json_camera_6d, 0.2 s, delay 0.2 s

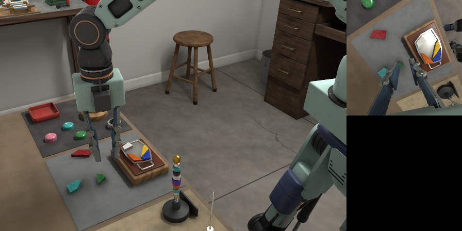R -151 77 786, -1 85 52, 95 -16 27, 29. Base. Camera 548, 1 -85 -52
{"arm": {"position": [-0.151, 0.077, 0.786], "rotation": [-0.309, -0.498, 0.810, 0.951, -0.157, 0.266], "gripper": 0.029}, "base": [0.000, 0.000, 0.000]}

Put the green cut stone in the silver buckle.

{"arm": {"position": [-0.165, 0.113, 0.785], "rotation": [-0.265, -0.507, 0.820, 0.964, -0.131, 0.231], "gripper": 0.029}, "base": [0.000, 0.000, 0.000]}
